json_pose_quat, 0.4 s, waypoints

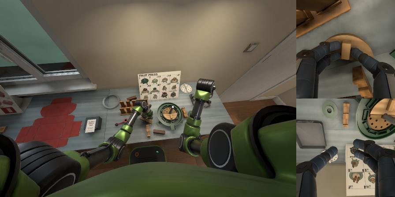R 456 -418 294, 16 4 -99, -14 99 2, 29, tips 0 -24 145, 12 22 146, -12 23 147. L 434 -29 41, 4 8 -100, -49 -87 -9, 19, tips 0 19 145, 12 -17 146, -12 -17 147. Base. Head -6 59. Camera 101 -8 950, 51 -5 -86, -10 -99 0
{"right": {"position": [0.456, -0.418, 0.294], "rotation": [0.080, -0.067, 0.994, 0.015], "gripper": 0.029, "thumb": [0.000, -0.024, 0.145], "index": [0.012, 0.022, 0.146], "middle": [-0.012, 0.023, 0.147]}, "left": {"position": [0.434, -0.029, 0.041], "rotation": [0.043, -0.967, 0.253, -0.010], "gripper": 0.019, "thumb": [0.000, 0.019, 0.145], "index": [0.012, -0.017, 0.146], "middle": [-0.012, -0.017, 0.147]}, "base": [0.000, 0.000, 0.000], "head": [-0.101, 1.029]}

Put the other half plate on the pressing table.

{"right": {"position": [0.411, -0.296, 0.251], "rotation": [0.057, -0.058, 0.996, 0.039], "index": [0.012, 0.023, 0.146], "middle": [-0.012, 0.022, 0.146]}, "left": {"position": [0.434, -0.014, 0.114], "rotation": [0.041, -0.973, 0.225, -0.014], "gripper": 0.028, "thumb": [0.000, 0.024, 0.145], "index": [0.012, -0.022, 0.146], "middle": [-0.012, -0.022, 0.147]}}
